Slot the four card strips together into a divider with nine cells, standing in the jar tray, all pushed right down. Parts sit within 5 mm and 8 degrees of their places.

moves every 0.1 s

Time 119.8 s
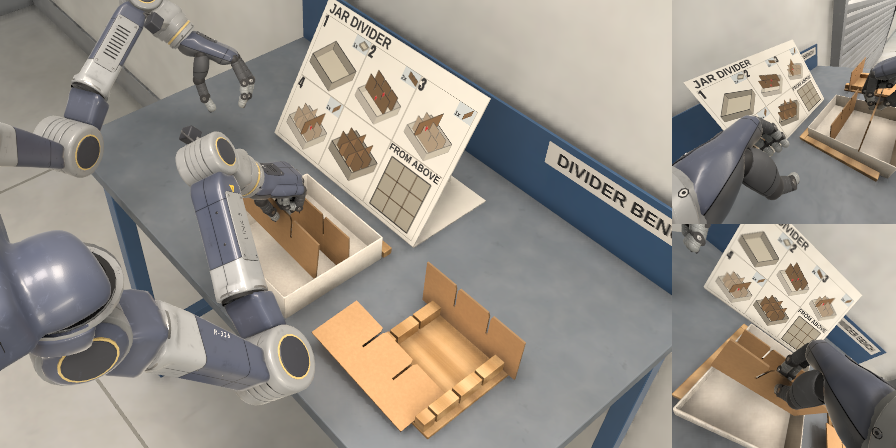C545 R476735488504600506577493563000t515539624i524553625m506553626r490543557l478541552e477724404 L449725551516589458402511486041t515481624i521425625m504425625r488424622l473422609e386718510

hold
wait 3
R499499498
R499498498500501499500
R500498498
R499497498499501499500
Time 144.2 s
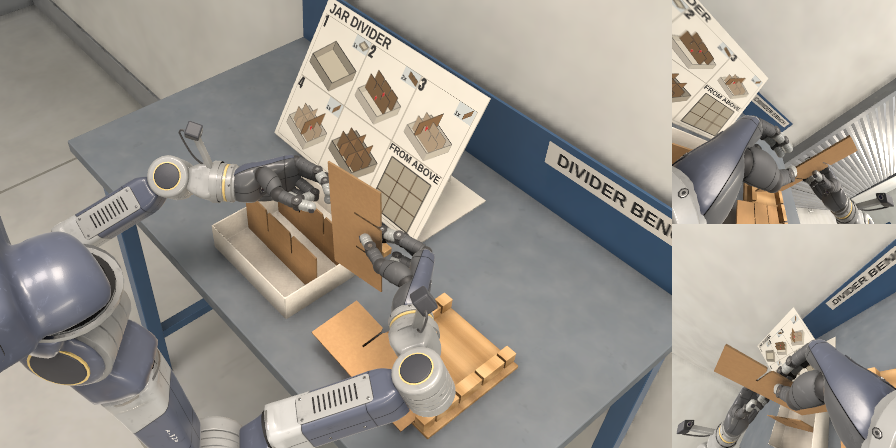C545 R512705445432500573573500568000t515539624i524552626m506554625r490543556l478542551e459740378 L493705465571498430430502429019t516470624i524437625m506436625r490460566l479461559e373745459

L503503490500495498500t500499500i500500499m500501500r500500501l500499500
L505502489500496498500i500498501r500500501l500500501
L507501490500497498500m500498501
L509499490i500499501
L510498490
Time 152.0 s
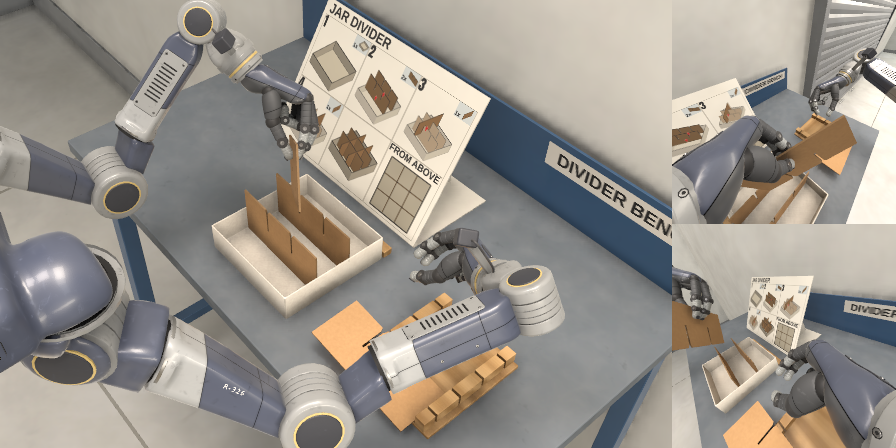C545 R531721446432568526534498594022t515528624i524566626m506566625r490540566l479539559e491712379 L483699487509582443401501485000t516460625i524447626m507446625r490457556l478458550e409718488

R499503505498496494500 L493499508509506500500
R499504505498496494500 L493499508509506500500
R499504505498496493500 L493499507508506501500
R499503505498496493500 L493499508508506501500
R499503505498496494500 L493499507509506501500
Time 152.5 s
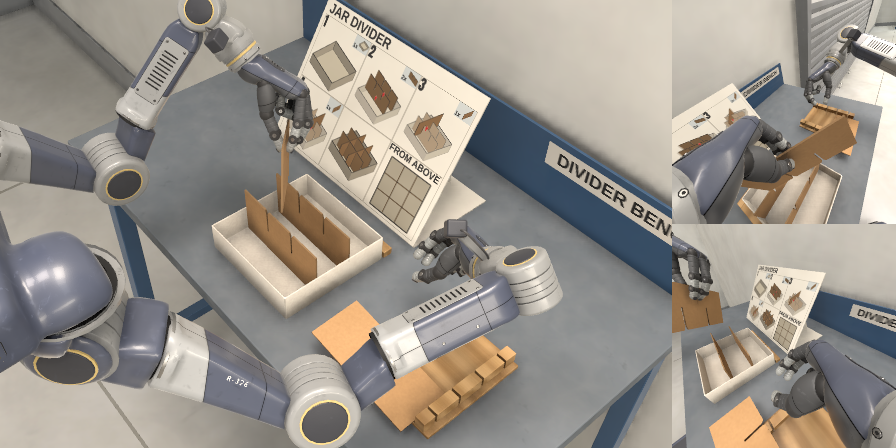C545 R532724449439577518527498596022t515528624i524566626m506566625r490540566l479539559e493710381 L480699492503590457400501496000t516460625i524447626m507446625r490457556l478458550e409714492

R498504505498496494500 L493499507509506500500
R498504504498496493500 L493500508509506500500
R499504504497496493500 L493500508509506501500
R499503504498496494500 L493499506508505501500
R499502504498497495500 L493500505506505500500
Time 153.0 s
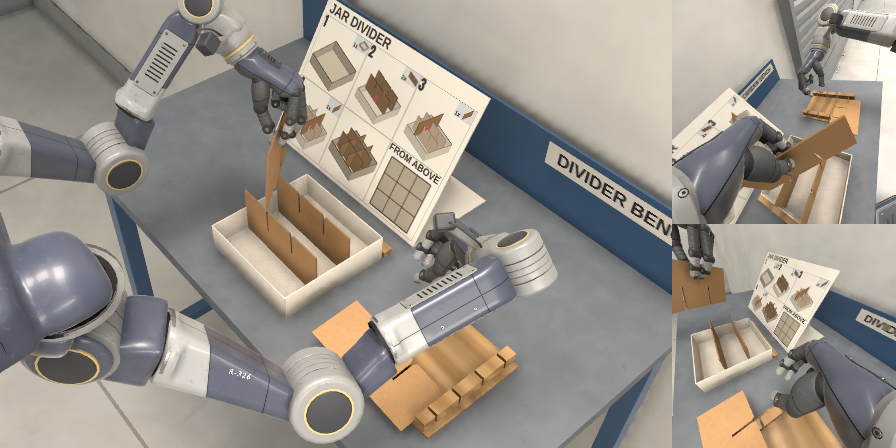C545 R533726451446584511519500598022t515528624i524566626m506566625r490540566l479539559e494708383 L477700496498596472400500507000t516460625i524447626m507446625r490457556l478458550e409712495

R499501503499498497500 L495500504504504500500
R499500502499499498500 L496499503503502500500
hold
hold
hold
L499500499500501500500
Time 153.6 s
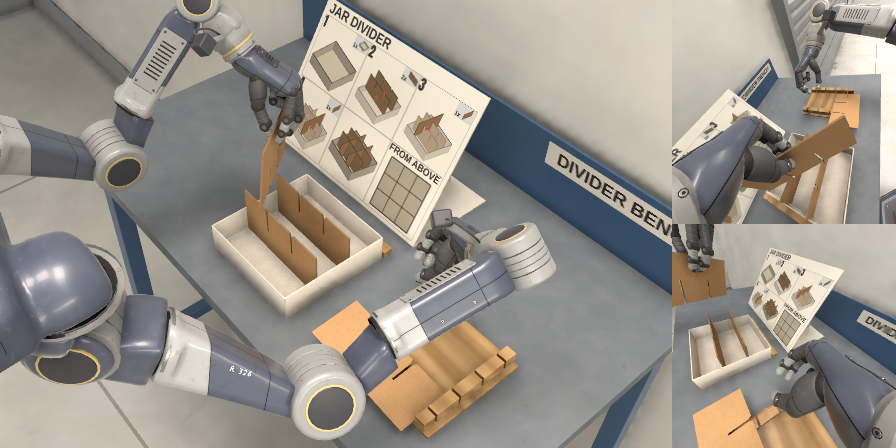C545 R533727451448585509518501598022t515528624i524566626m506566625r490540566l479539559e494708384 L476700497497597475401500510000t516460625i524447626m507446625r490457556l478458550e409711496

L500500499501505500500
L501502497503511499500e497495509
L502504496505518497500e493492516
L502508497505523496500e490490520
L502512499506526496500e488488522
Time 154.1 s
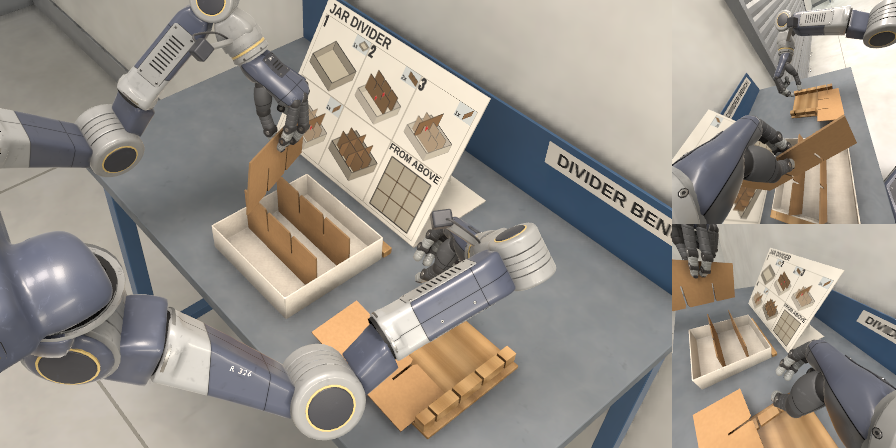C545 R533727451448585509518501598022t515528624i524566626m506566625r490540566l479539559e494708384 L477702496495598483406501535000t516460625i524447626m507446625r490457556l478458550e406708502

L501516501506527495500t501489496e486488524
L499518504505525494500e484489523
L497518507504522494500e482490521
L495517508504518494500e483491518
L495515508503513494500e485493514
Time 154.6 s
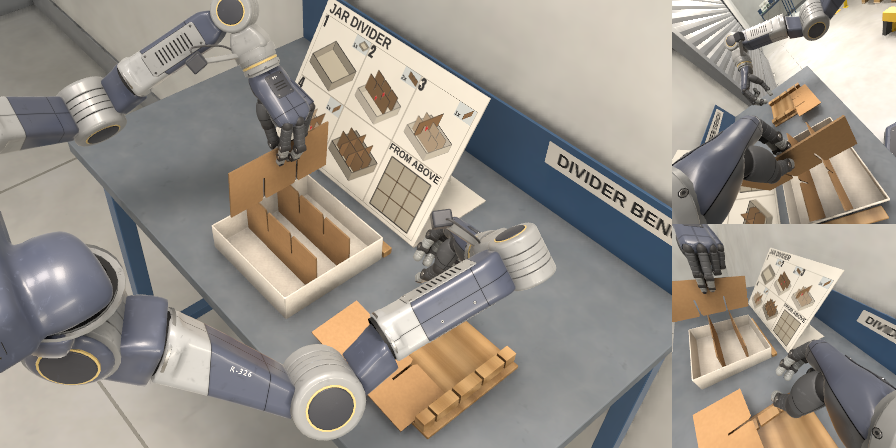C545 R533727451448585509518501598022t515528624i524566626m506566625r490540566l479539559e494708384 L477713499500600495432504573000t516460625i524447626m507446625r490457556l478458550e398702514

L496510507501508496500e489495510
L497506504500504498500
L498502501
hold
hold
L498502500
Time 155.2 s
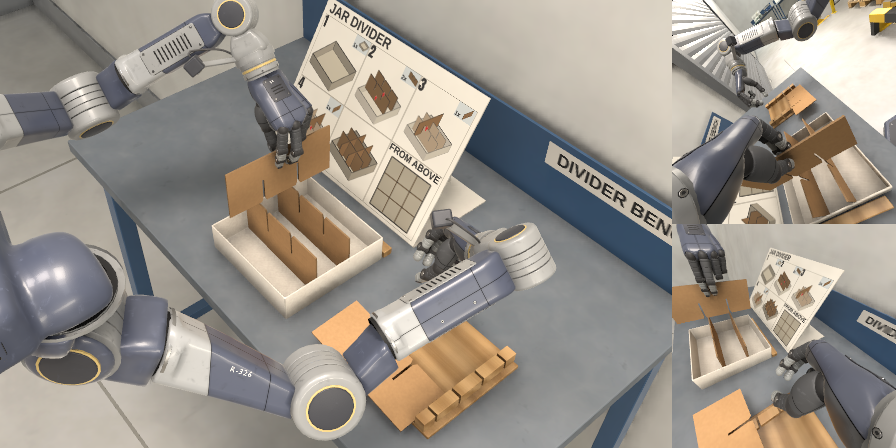C545 R533727451448585509518501598022t515528624i524566626m506566625r490540566l479539559e494708384 L477715501503600495436505577000t516460625i524447626m507446625r490457556l478458550e395702517

L499506500500499499500
L499510501499498499500
L499512501499498499500
L499510500
L499506500500499499500
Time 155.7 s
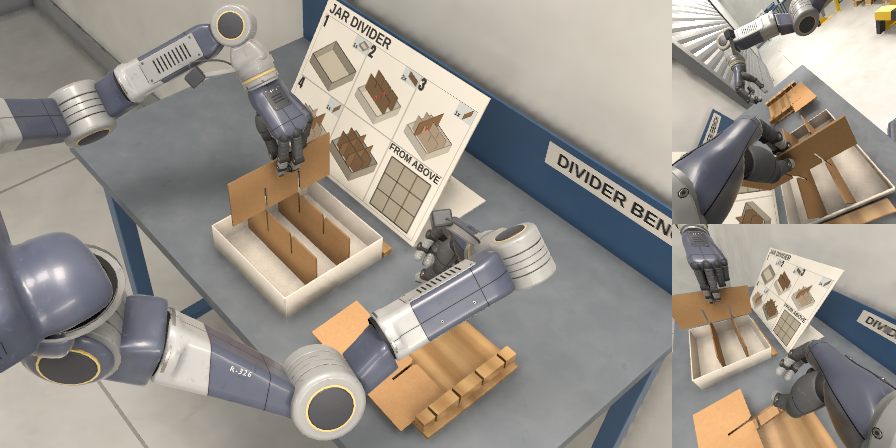C545 R533727451448585509518501598022t515528624i524566626m506566625r490540566l479539559e494708384 L477720501504600495435507575000t516460625i524447626m507446625r490457556l478458550e393705516

hold
L499500500
hold
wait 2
L498500499
L498501499
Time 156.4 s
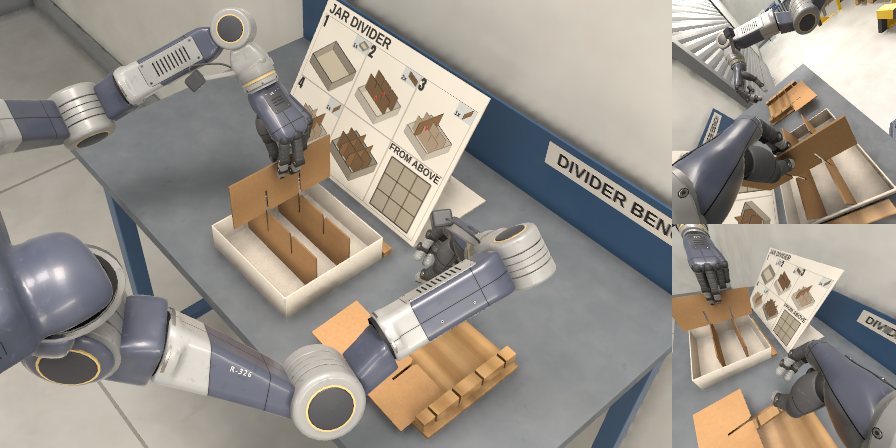C545 R533727451448585509518501598022t515528624i524566626m506566625r490540566l479539559e494708384 L478721501505600495434507575000t516460625i524447626m507446625r490457556l478458550e393706515

L498503499
L499505500
L499505500
L499505500
L498506499
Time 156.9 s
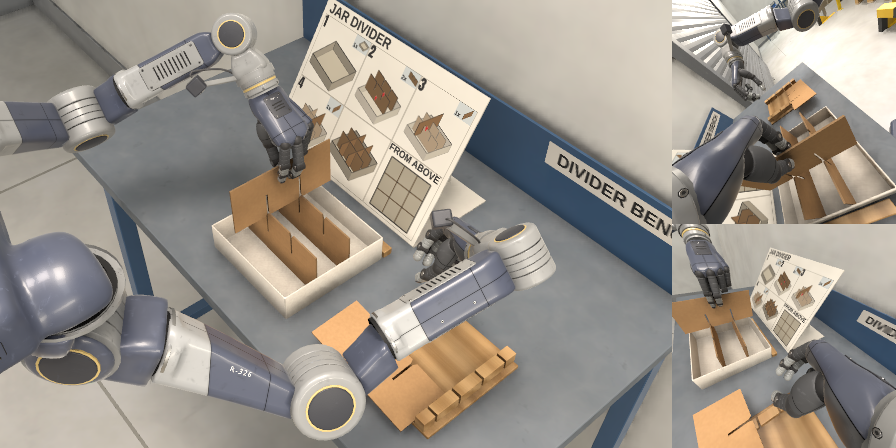C545 R533727451448585509518501598022t515528624i524566626m506566625r490540566l479539559e494708384 L478724501505600495434507575000t516460625i524447626m507446625r490457556l478458550e392707515

L498506499
L498505500
L498504500e499498501
L498504500
L499505500
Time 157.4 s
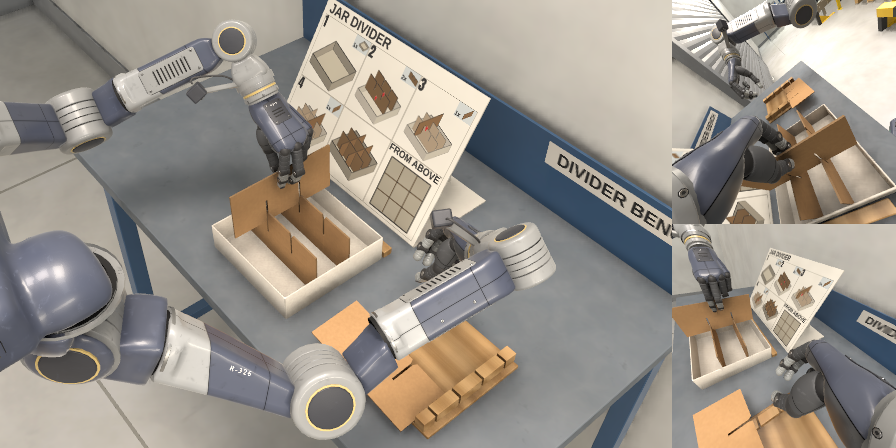C545 R533727451448585509518501598022t515528624i524566626m506566625r490540566l479539559e494708384 L477727501505600495434507575000t516460625i524447626m507446625r490457556l478458550e391708515

L499506500
L499505499
L498505499
L498505499
L499503499
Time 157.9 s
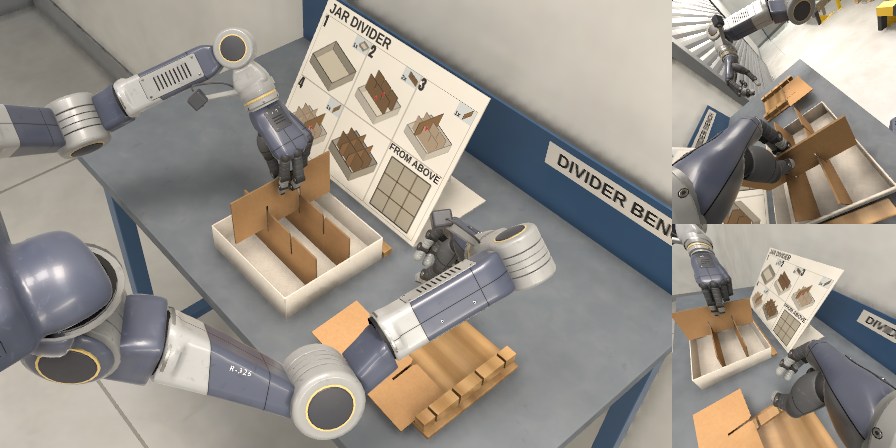C545 R533727451448585509518501598022t515528624i524566626m506566625r490540566l479539559e494708384 L477730501505600495434507575000t516460625i524447626m507446625r490457556l478458550e390710514

hold
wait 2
L498500500
L498501500
L498503500
L498504500
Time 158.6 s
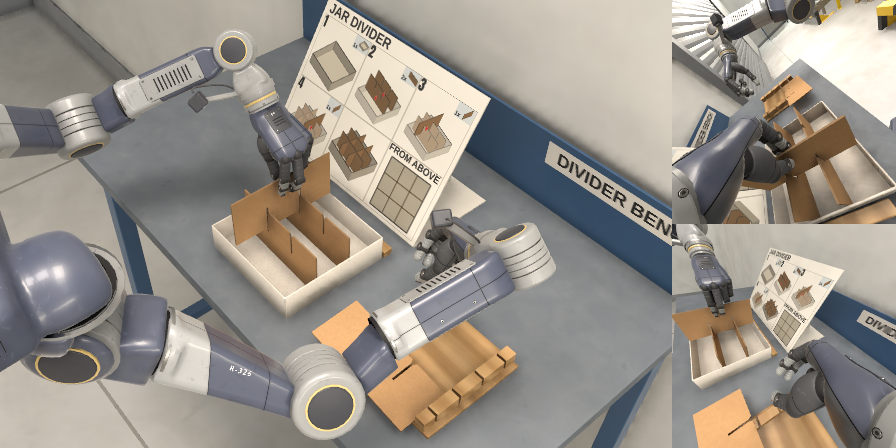C545 R533727451448585509518501598022t515528624i524566626m506566625r490540566l479539559e494708384 L478731501505600495434507575000t516460625i524447626m507446625r490457556l478458550e390710514

L498504500
L499503500
L499503500
L498504500
L498504500
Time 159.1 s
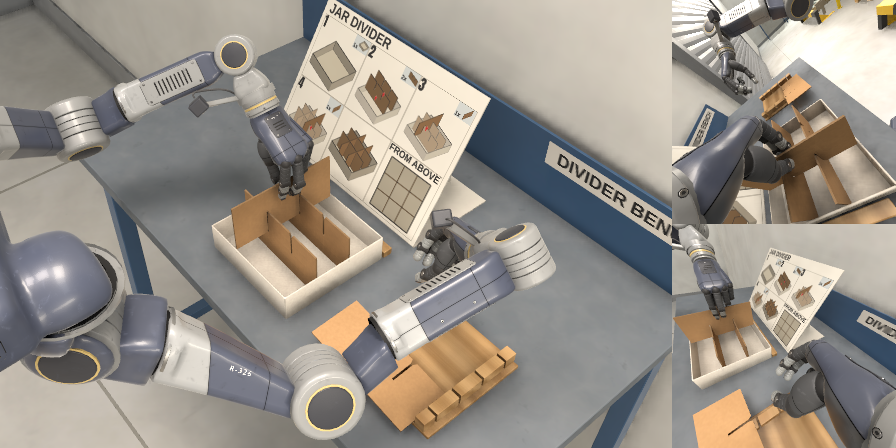C545 R533727451448585509518501598022t515528624i524566626m506566625r490540566l479539559e494708384 L477733501505600495434507575000t516460625i524447626m507446625r490457556l478458550e390711513

L498503500
L498504500
L499504500
L499503500
hold
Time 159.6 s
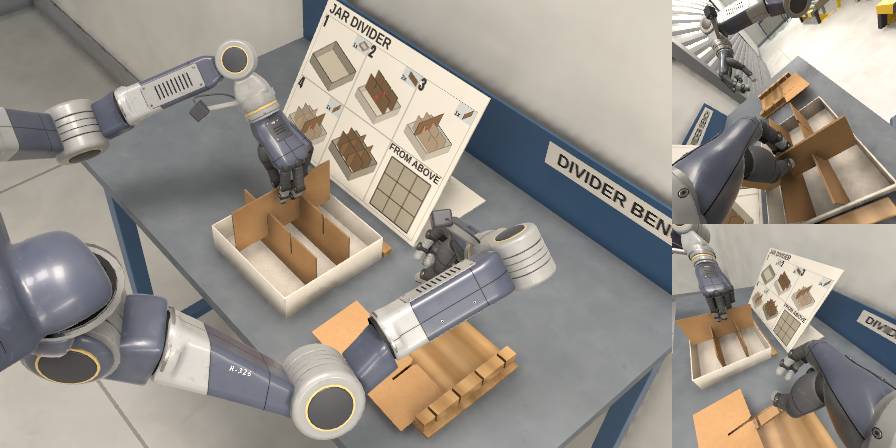C545 R533727451448585509518501598022t515528624i524566626m506566625r490540566l479539559e494708384 L477736501505600495434507575000t516460625i524447626m507446625r490457556l478458550e389712513

hold
hold
L499500500
L499503499
L499505499
L498506499
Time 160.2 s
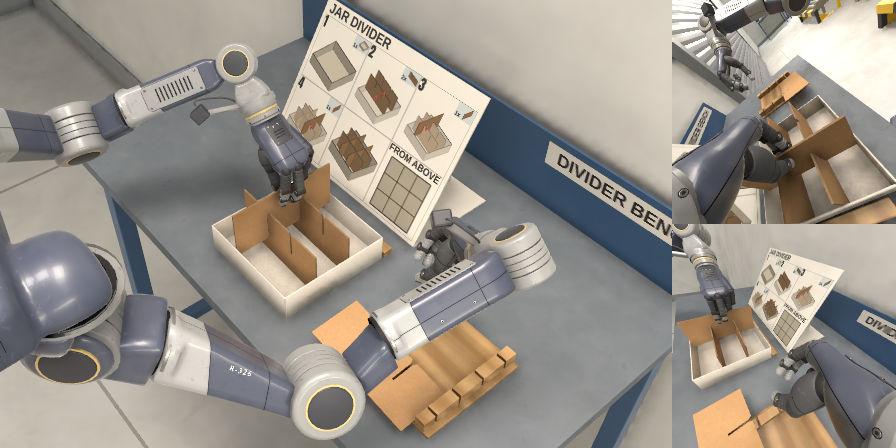C545 R533727451448585509518501598022t515528624i524566626m506566625r490540566l479539559e494708384 L478737501505600495434507575000t516460625i524447626m507446625r490457556l478458550e389713512

L498505500t502490497
L499505500
L499505500
L499505499
L499504500
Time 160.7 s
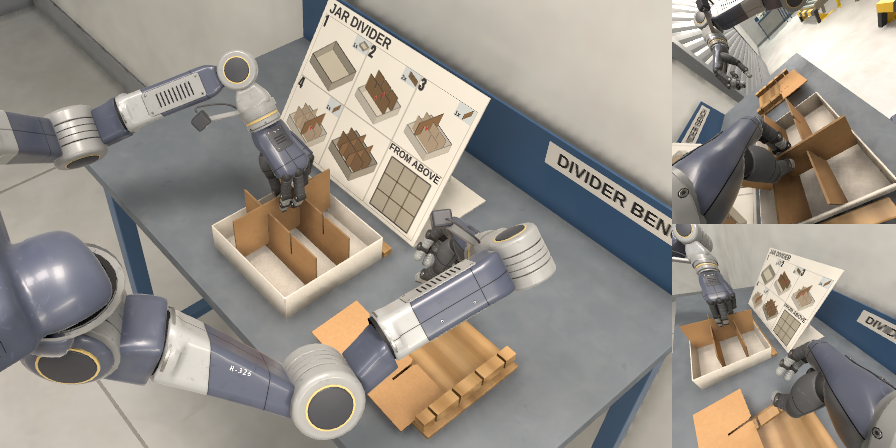C545 R533727451448585509518501598022t515528624i524566626m506566625r490540566l479539559e494708384 L478741501505600495434507575000t516460625i524447626m507446625r490457556l478458550e389714512

L499505500
L499505500
L499505500
L498504500
L498504500
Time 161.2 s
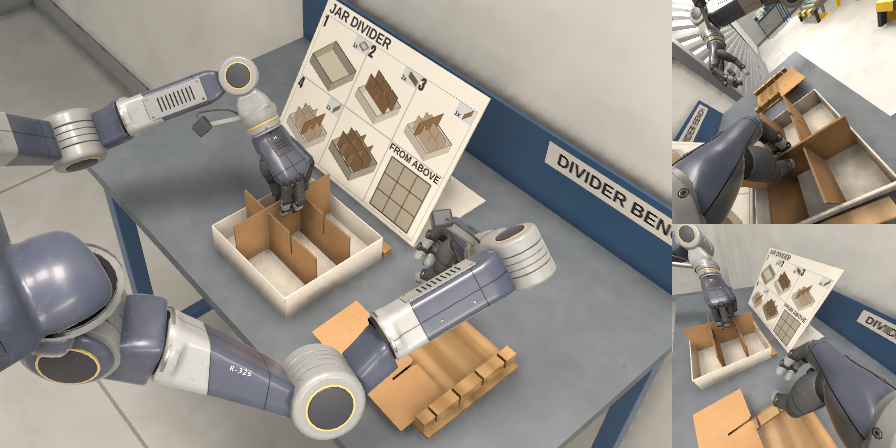C545 R533727451448585509518501598022t515528624i524566626m506566625r490540566l479539559e494708384 L478743501505600495434507575000t516460625i524447626m507446625r490457556l478458550e388715511

L499503500
L499503499
L498503499
L498502499
L498501500
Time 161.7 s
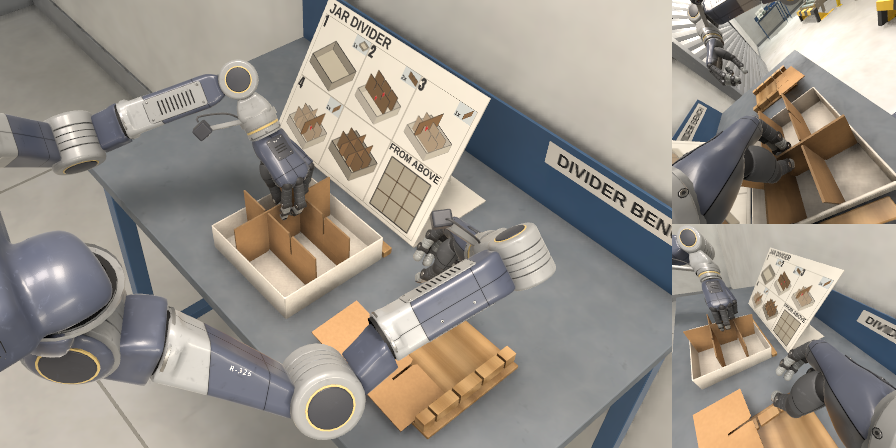C545 R533727451448585509518501598022t515528624i524566626m506566625r490540566l479539559e494708384 L478745501505600495434507575000t516460625i524447626m507446625r490457556l478458550e388716510

L498502500
hold
L498503500
hold
L499499500
hold
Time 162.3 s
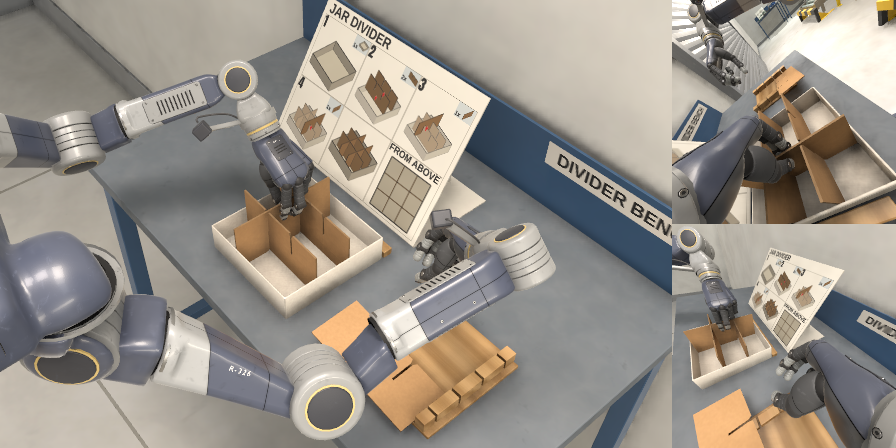C545 R533727451448585509518501598022t515528624i524566626m506566625r490540566l479539559e494708384 L478745501505600495434507575000t516460625i524447626m507446625r490457556l478458550e388716510

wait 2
L498500500
hold
Lt502492497i499505498m499504498
Lt501497499i500502499m500501499
Lt500501500i500499500m500499500
Lt500502500i500498500m500498500
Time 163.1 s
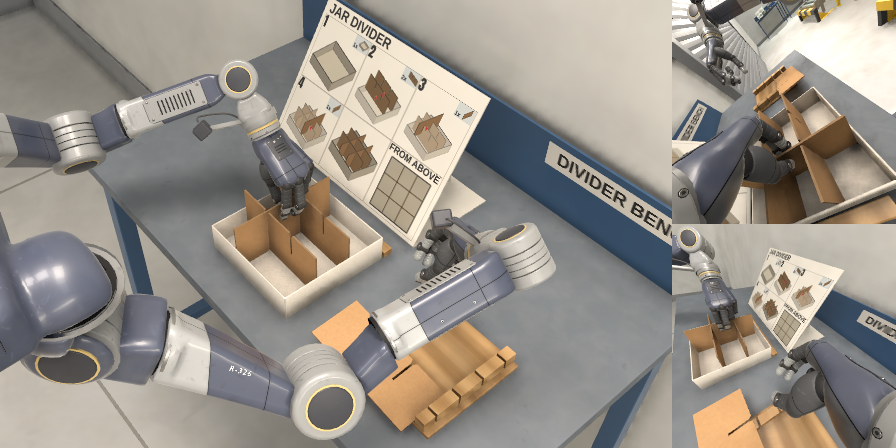C545 R533727451448585509518501598022t515528624i524566626m506566625r490540566l479539559e494708384 L478745501505600495434507575001t516461625i525446626m507445625r490457556l478458550e388716510

Lt500503500i500497500m500497500
Lt500504500i500496500m500496500
Lt500505500i499494500m500495500r500502503l500501501
Lt499504500r500502506l501502505
Lr500501505l500502504
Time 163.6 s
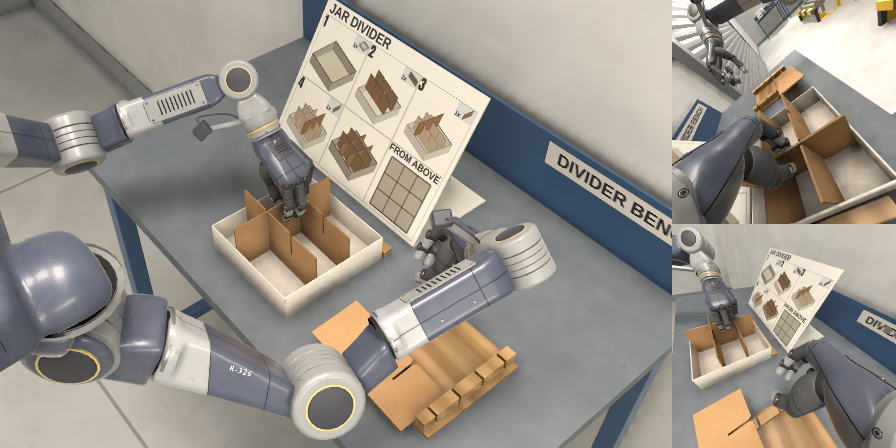C545 R533727451448585509518501598022t515528624i524566626m506566625r490540566l479539559e494708384 L478745501505600495434507575013t516467625i524439626m507439625r490459560l478460553e388716510

Lr500501503l501501506
Lr500500502
Lr500500502l501500504
Lr500500502l500500502
Lr500500502
Li500501500r500500502l500500501
Rt500502500i500498500m501498500 Lt500502500i500498500m500498500r500500502
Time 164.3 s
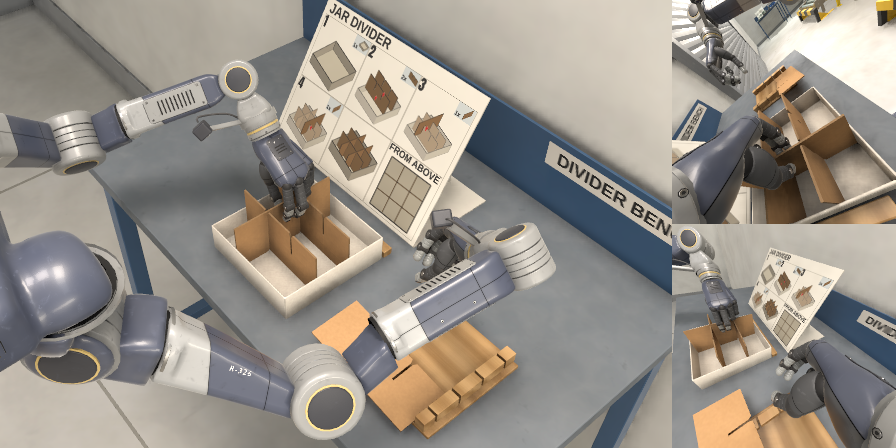C545 R533727451448585509518501598022t515528624i524566626m506566625r490540566l479539559e494708384 L478745501505600495434507575013t515467625i524439626m507439625r490459565l479461559e388716510

R496499497501502499500t501504499i500498499m500499500r500500499 L499495500t500504500i500496500m500496500
R494500495502504497500t500502500i500498500m500499500r499500500 L498489500
R491501491503506495500t500503500i500498500r500500499 L498481499
R488501487504508493500t500506498i500497499m500497499r500500498l500501498 L498475499
R485501485506510492500t500499500i500501500m500499500r501500500l500501500 L498471501499500500500
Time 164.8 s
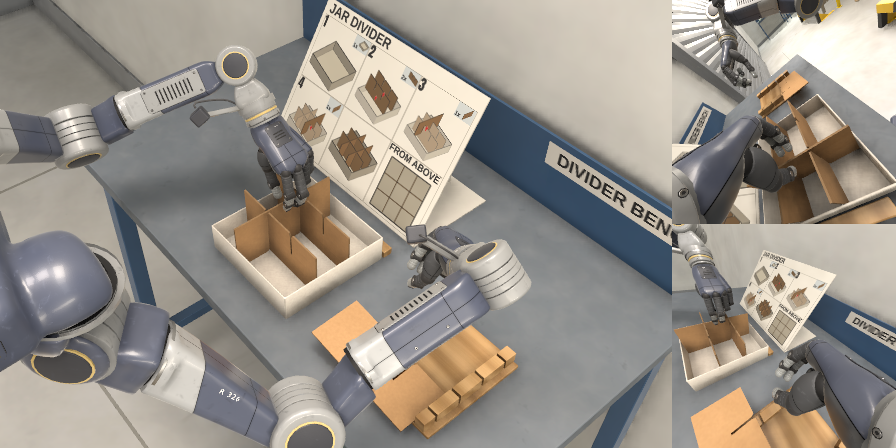C545 R529728447458589518528494596013t515534623i524562625m506563624r490540565l479539558e488717378 L477737501505600494434507575021t515471625i524435626m507435625r490459566l479461560e389714512

R483501485507511492500i500501500r500500501l500500501 L497471503499499501500
R483501484506512492500 L495477508498496502500
R483502484506512492500 L492485512496494502500
R483502484506511491500 L489492517495492503500
R483501484506511491500 L487496521495491503500
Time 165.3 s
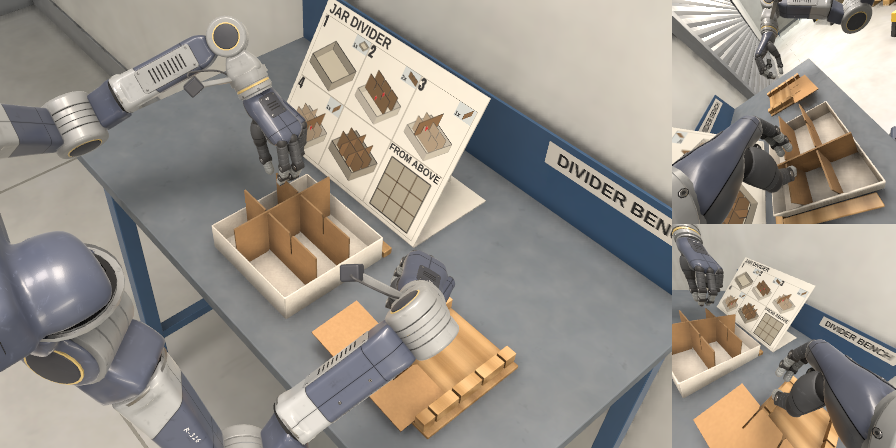C545 R522729440476591535545478587018t515530624i524563625m506564625r490540566l479539560e469734370 L475728506502599489428509569021t515471625i524435626m507435625r490459566l479461560e389710515

R484501484506511491500 L487499522494491504500
R485503484506511491500 L488500523494490504500
R484503484506511492500 L488500522494490504500e491496507
R484502485507511492500 L488500521494491504500
R483502485507511491500 L488499520494491503500
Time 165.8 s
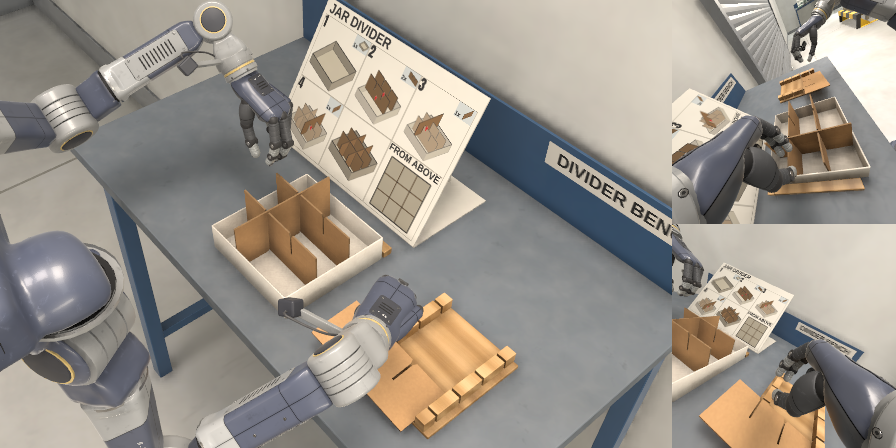C545 R514730431503587550558458570018t515530624i524563625m506564625r490540566l479539560e444745373 L468728519497597477415510552021t515471625i524435626m507435625r490459566l479461560e384709518

R483503485506511491500 L487499520495490503500
R484504485506512491500 L487500521495490504500
R484504484506512491500 L488500521494491504500
R484504484506511492500 L489499521494491504500
R485504485506511492500 L488500522495490504500
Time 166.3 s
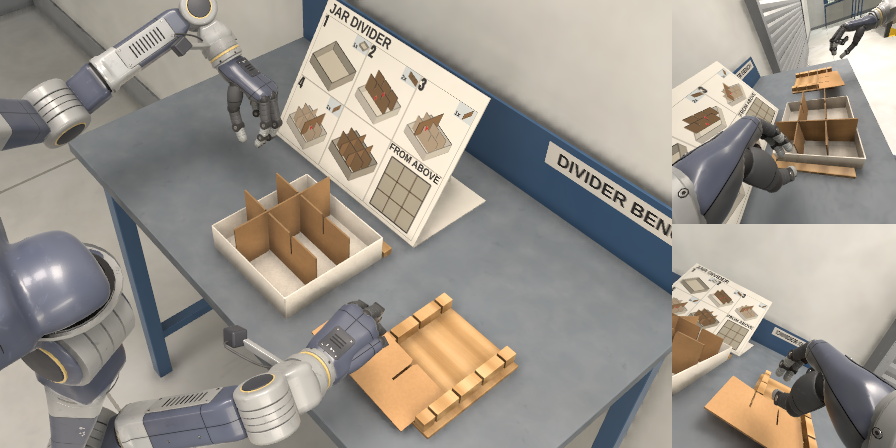C545 R507732423529578556563441551018t515530624i524563625m506564625r490540566l479539560e414745386 L462727530496594466407508535021t515471625i524435626m507435625r490459566l479461560e381708520

R485506485507511491500e451482533 L487499522495490504500
R485508486507510491500 L486499522494490504500
R488515489508508491500 L487499522494490504500
R492523493508506490500 L489499521495491503500
R496531494509505489500 L489498520495491503500
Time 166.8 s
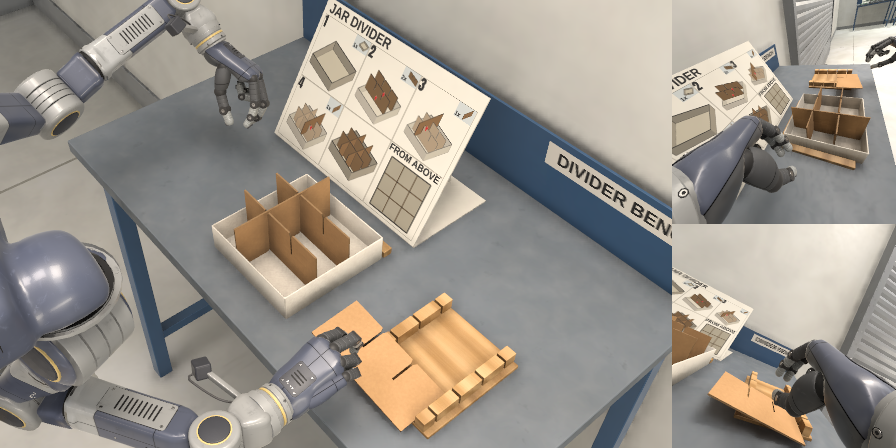C545 R502739418551562560557424531018t515530624i524563625m506564625r490540566l479539560e392734402 L455727542497589455401504516021t515471625i524435626m507435625r490459566l479461560e378705522

R497534495510503489500e497493513 L488499518494490504500
R498533497508502491500 L489499517495491504500
R500529500505502494500 L490499515496493503500
R501522501 L493499511497495502500
R501515501 L495499507498497501500
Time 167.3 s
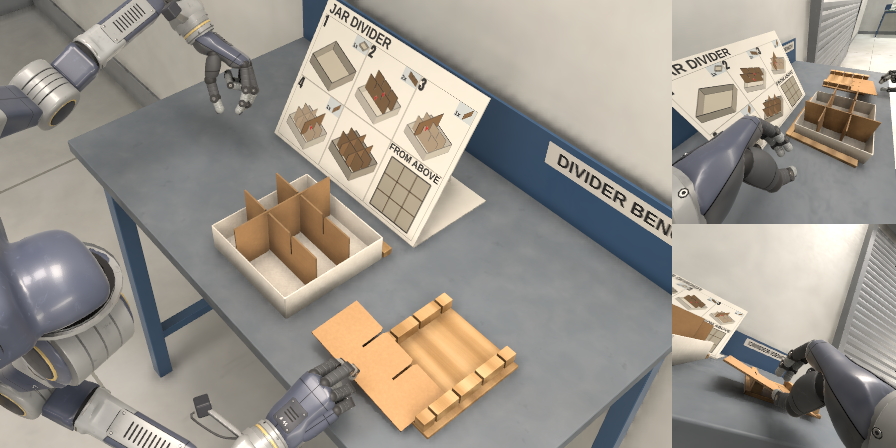C545 R502753418560549563548415521018t515530624i524563625m506564625r490540566l479539560e393733406 L451727550498585447400500503021t515471625i524435626m507435625r490459566l479461560e376702524

R501508500 L498498503500498501500
hold
hold
L499500498
hold
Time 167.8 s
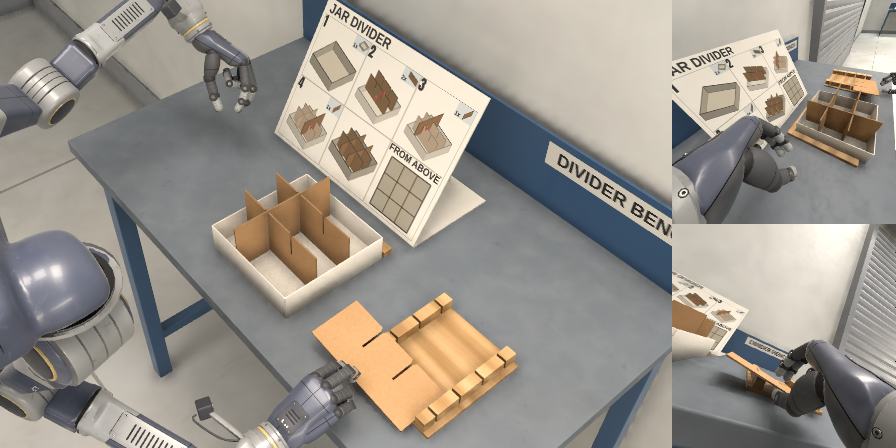C545 R502755418560549563548415521018t515530624i524563625m506564625r490540566l479539560e393734405 L450727551498585447400499501021t515471625i524435626m507435625r490459566l479461560e376702525

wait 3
L501499498
R501500498 L501499497
L501499497
hold
hold
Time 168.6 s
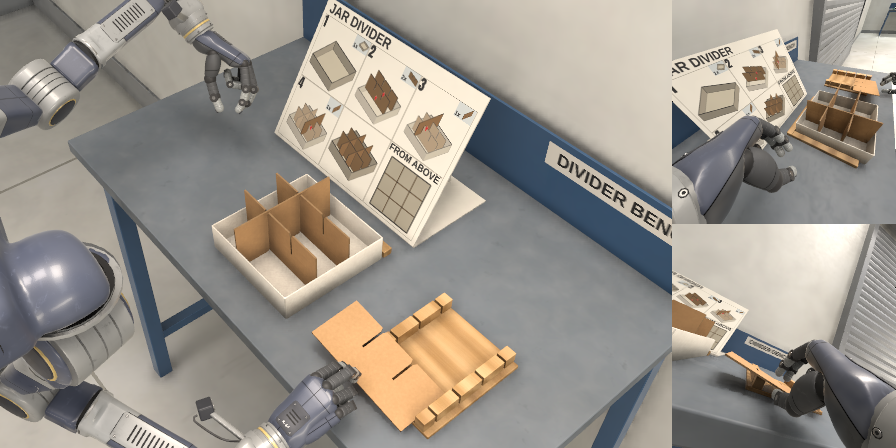C545 R502756418559550563548415521018t515530624i524563625m506564625r490540566l479539560e393734405 L450727551498585447400499501021t515471625i524435626m507435625r490459566l479461560e376702525

hold
R500500499
R501502500
R503503500
R504503501
R504503502
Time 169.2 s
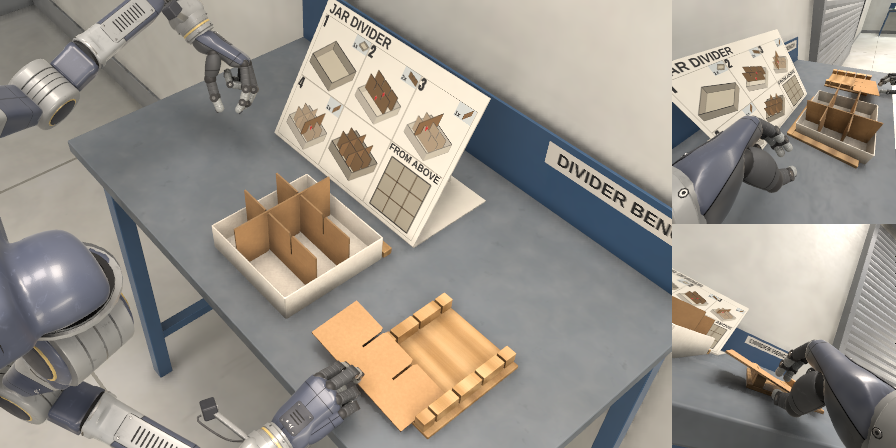C545 R504757419559550563548415521018t515530624i524563625m506564625r490540566l479539560e394735404 L450727551498585447400499501021t515471625i524435626m507435625r490459566l479461560e376702525

R504502502
R504501502
R503500502
R503500502
R504499503
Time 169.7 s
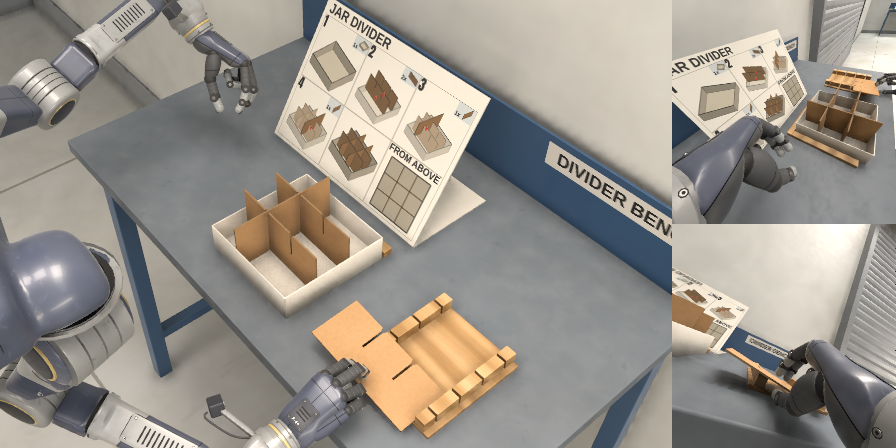C545 R506757421559550563548415521018t515530624i524563625m506564625r490540566l479539560e395735404 L450727551498585447400499501021t515471625i524435626m507435625r490459566l479461560e376702525

R504499503
R504500503
R504500502
R503499502
R503499503
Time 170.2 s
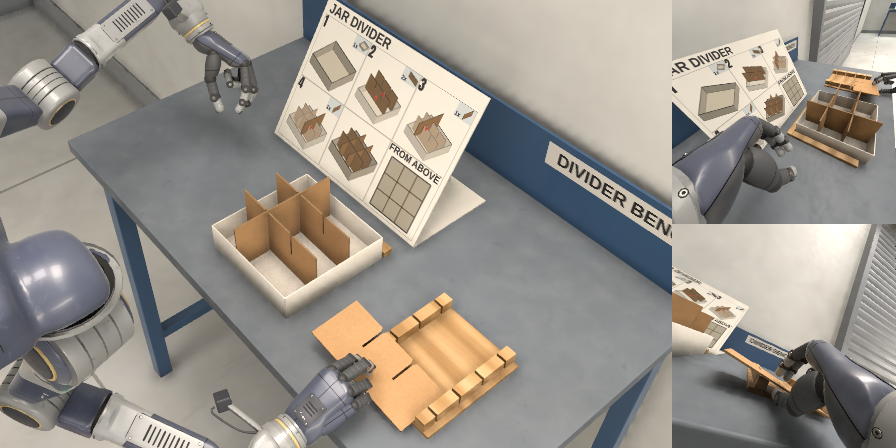C545 R508757423559550563548415521018t515530624i524563625m506564625r490540566l479539560e396736403 L450727551498585447400499501021t515471625i524435626m507435625r490459566l479461560e376702525

R504500503
R505500503
R504499502
hold
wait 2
Rt500504500i500496500m500496500
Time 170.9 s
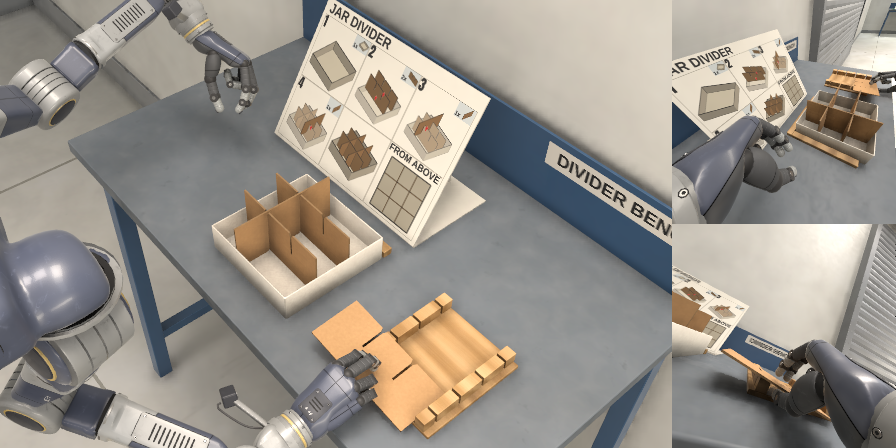C545 R510757424559550563548415521018t515530624i524563625m506564625r490540566l479539560e397737402 L450727551498585447400499501021t515471625i524435626m507435625r490459566l479461560e376702525

hold
Rt500504500i500496500m500496500
Rt500504500i500496500m500496500
Ri500496500m500496500
Rt500504500i500495500m500496500
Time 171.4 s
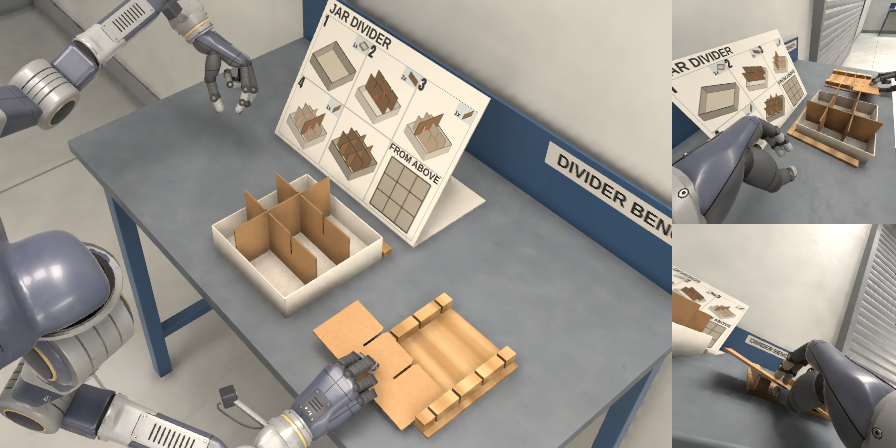C545 R510757424560550563548415521007t515536624i524557625m506558625r490540566l479539560e397737402 L450727551498585447400499501021t515471625i524435626m507435625r490459566l479461560e376702525

Rt500504500i500495500m500496500
Rt500499500i500499500m500496500
R500500499t500502499i499498499m500499499
Rt501507497i499497498m500498498r500500498l500500498
Rt501511496i499496498r500500497l501500497
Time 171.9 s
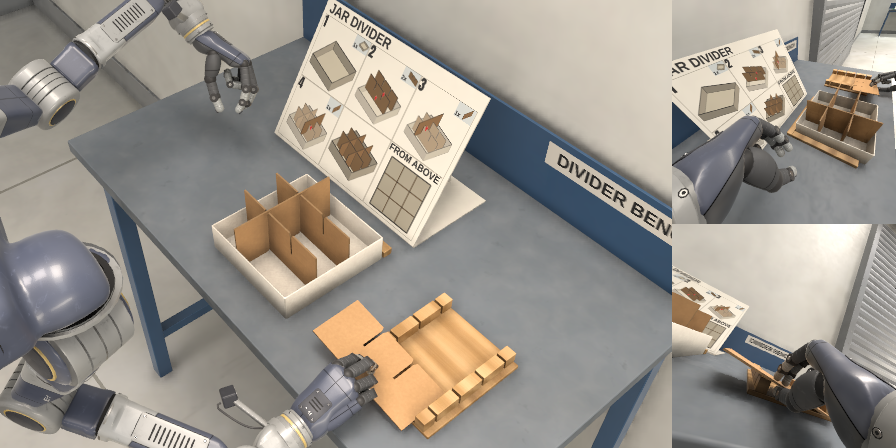C545 R510757424560549563548415521004t515536624i523555625m506555625r490540566l479539560e397737402 L450727551498585447400499501021t515471625i524435626m507435625r490459566l479461560e376702525

Rt501509498m500497499
Rr500500497l501500497
Rt500506499r500500497
R500499499t500506498m500496498l500500497
R500498500r500500497
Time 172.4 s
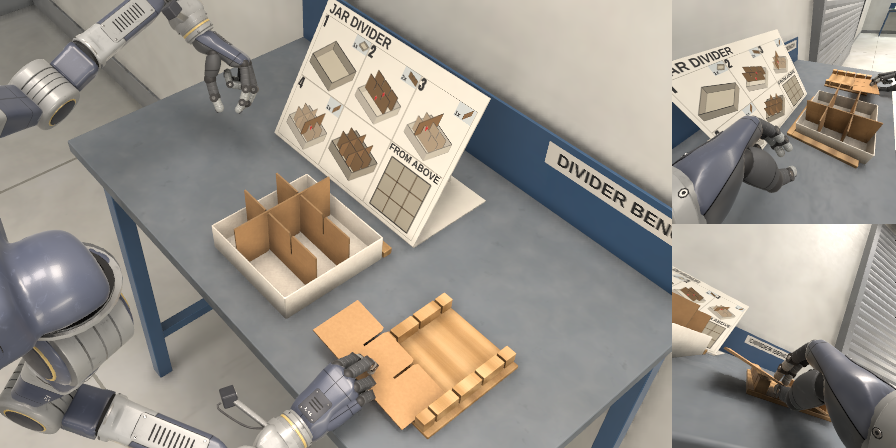C545 R510757424560549563548415521002t515538624i524556625m506556625r490540561l479539555e397737402 L450727551498585447400499501021t515471625i524435626m507435625r490459566l479461560e376702525

R500497500
R500496500r500501497l500501498
R500496500
R499496500
R499496500r500501498l500501499
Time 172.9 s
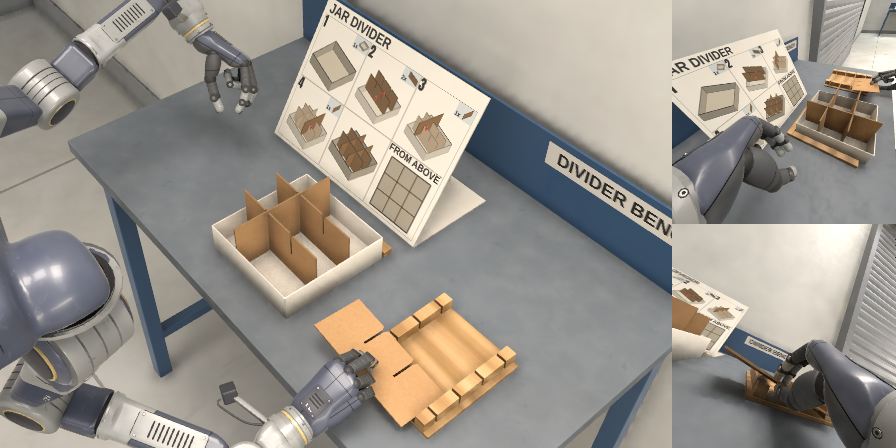C545 R510755425560549563548415521001t515539624i524555625m507555624r490541558l479540553e397737402 L450727551498585447400499501021t515471625i524435626m507435625r490459566l479461560e376702525

R499496499
R499496499
R500495499r499501499l500501499
R500495500
R500495500
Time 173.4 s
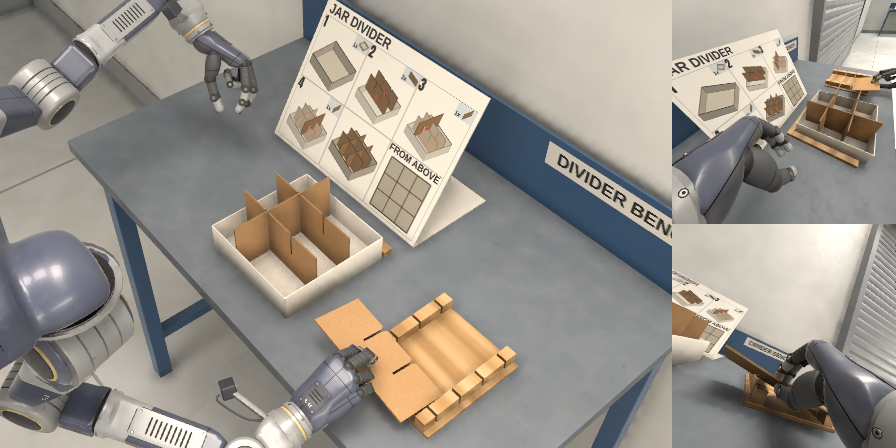C545 R510753425560550563548415521001t515539623i523555625m507555624r490542556l478542551e396736402 L450727551498585447400499501021t515471625i524435626m507435625r490459566l479461560e376702525

R499495500
R499495500
R500495500
R500495500
R500495500
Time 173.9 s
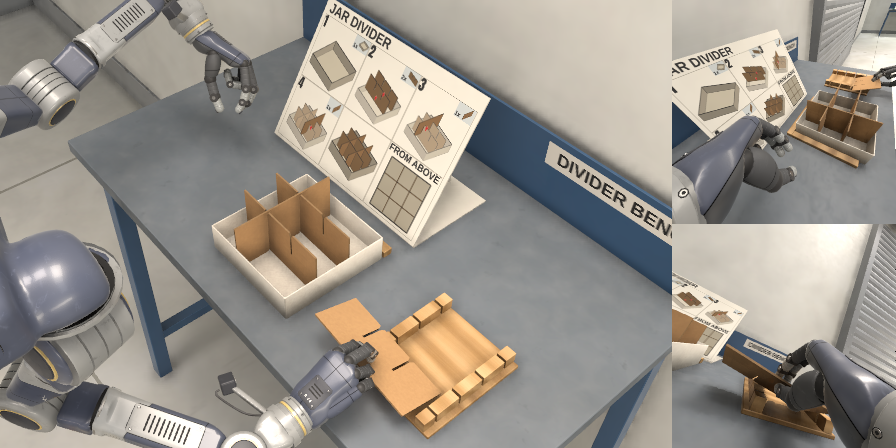C545 R510750426560550563548415521000t515540623i523555625m507555624r490542556l478542551e396736402 L450727551498585447400499501021t515471625i524435626m507435625r490459566l479461560e376702525

R499495500
R499494499
R499494499
R499494499
R499494500
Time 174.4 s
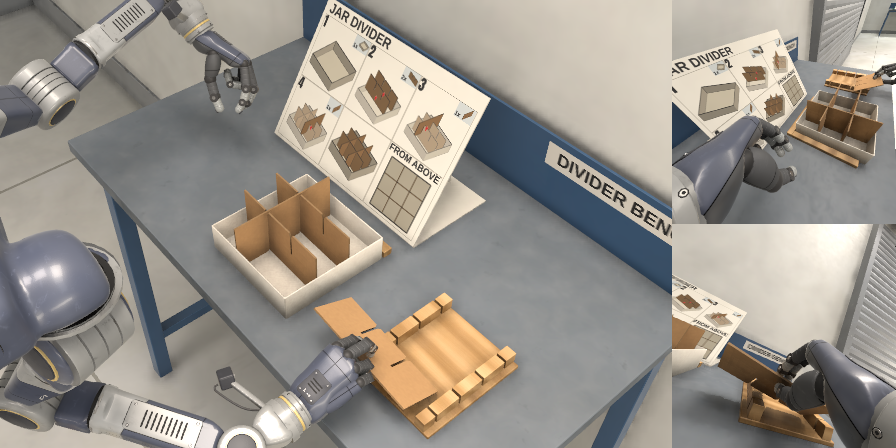C545 R509747426559550563548415521000t515540623i523555625m507555624r490542556l478542551e395736402 L450727551498585447400499501021t515471625i524435626m507435625r490459566l479461560e376702525

R499494500
R499493499
R499493499e501500503
R499493500
R499493500
